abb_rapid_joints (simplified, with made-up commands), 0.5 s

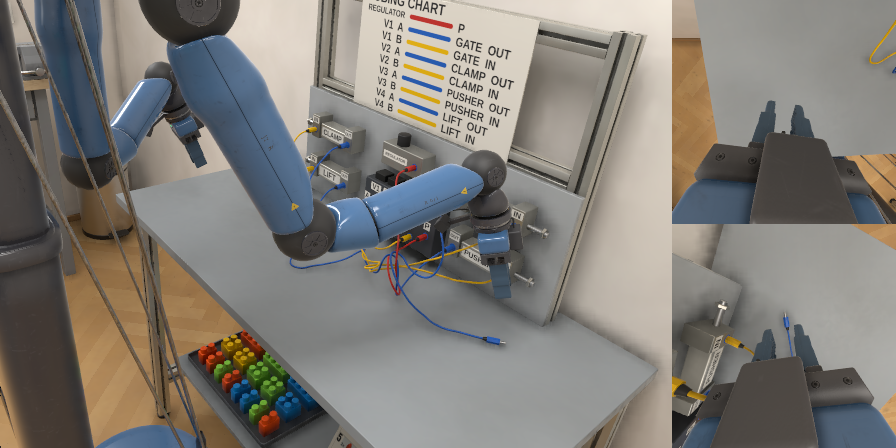R joints 17 20 88 -12 -92 34, 573 -418 132, 20 -28 -94, -81 -59 0, 29. L joints 38 -8 122 15 -100 -45, 385 380 128, 34 -7 -94, -19 -98 0, 25. Torso joints 763. Base. Camera -245 -858 702, 59 65 -48, 77 -64 8
T_ROB_R: MoveAbsJ [17.4,19.7,88.5,-11.8,-92.1,34.5], v10, fine, tool0;
T_ROB_R: g_MoveTo 29.5;
T_ROB_L: MoveAbsJ [38.0,-8.0,121.9,15.3,-99.9,-44.5], v10, fine, tool0;
T_ROB_L: g_MoveTo 25.5;
Set_torso [763.1];
Set_base [0.0,0.0,0.0];

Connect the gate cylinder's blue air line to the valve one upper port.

T_ROB_R: MoveAbsJ [17.5,18.3,78.8,-11.9,-80.9,36.4], v150, fine, tool0;
Set_base [0.2,0.0,0.0];
